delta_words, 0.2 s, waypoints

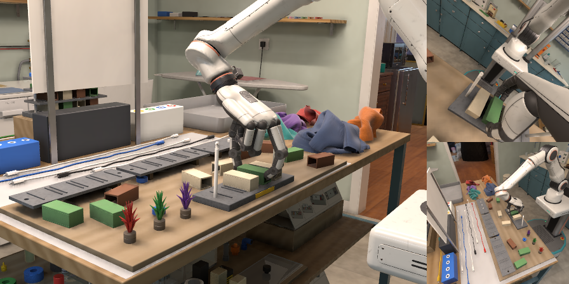R 105 317 1115, -1 100 1, 80 1 -60, 70, tips 21 22 177, 33 113 178, 9 113 178, -14 61 80, -31 59 73. Base. Camera 1233, 1 23 97, 100 -3 0

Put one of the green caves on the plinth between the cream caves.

R down 1 tipaway 0 close 13t500502500i500499500m500499500r500500500l501499501 B500500500
